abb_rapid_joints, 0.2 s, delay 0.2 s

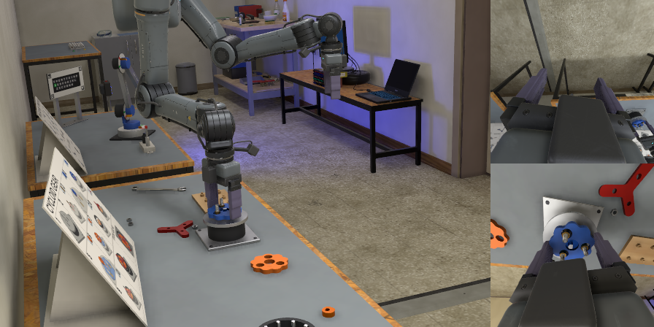R joints -8 -10 57 106 24 -95 64, 172 -521 926, -1 3 -100, -57 82 3, 81. L joints 30 -12 -29 76 15 -108 16, 539 -4 1089, 0 0 -100, 0 -100 0, 94. Torso joints 643. Base. Camera 168 -2047 1488, 4 96 -28, 100 -6 -7
T_ROB_R: MoveAbsJ [-8.3,-10.3,56.7,105.8,24.2,-94.9,64.0], vmax, fine, tool0;
T_ROB_R: g_MoveTo 81.0;
T_ROB_L: MoveAbsJ [30.4,-12.0,-28.6,75.8,15.4,-108.5,15.8], vmax, fine, tool0;
T_ROB_L: g_MoveTo 94.0;
Set_torso [642.7];
Set_base [0.0,0.0,0.0];

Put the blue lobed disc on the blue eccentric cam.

T_ROB_R: MoveAbsJ [-8.4,-11.5,56.6,106.1,24.4,-91.9,63.7], vmax, fine, tool0;
T_ROB_R: g_MoveTo 94.0;
Set_base [0.1,0.1,0.0];
